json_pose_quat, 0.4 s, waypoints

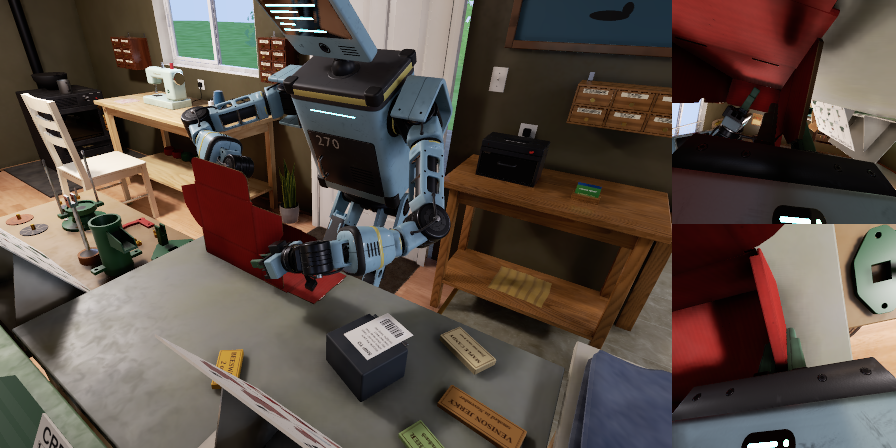R 482 -159 828, 35 -1 -94, 0 -100 1, 9. L 557 64 860, 0 -91 -42, 100 1 -2, 18. Base. Camera 1112 695 1424, -72 -50 -48, -58 81 2
{"right": {"position": [0.482, -0.159, 0.828], "rotation": [0.003, 0.984, 0.000, 0.176], "gripper": 0.009}, "left": {"position": [0.557, 0.064, 0.860], "rotation": [0.375, 0.590, 0.602, -0.385], "gripper": 0.018}, "base": [0.000, 0.000, 0.000]}

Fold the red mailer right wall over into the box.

{"right": {"position": [0.482, -0.159, 0.824], "rotation": [0.002, 0.985, -0.001, 0.174], "gripper": 0.000}, "left": {"position": [0.558, 0.064, 0.860], "rotation": [0.373, 0.588, 0.603, -0.388], "gripper": 0.069}, "base": [0.000, 0.000, -0.001]}
